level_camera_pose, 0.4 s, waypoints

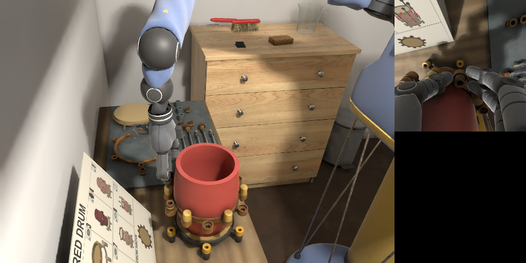R -64 624 676, 8 100 -1, 8 0 100, 25, tips 0 -25 176, 15 20 177, -15 25 178. Base. Camera 782, 2 58 81, 100 -3 0
R484656419508600499508500600025t500500500i500500500m500500500 B500500500

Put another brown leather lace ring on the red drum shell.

R484654419508600499508500600035t500495500i500509501m500504500
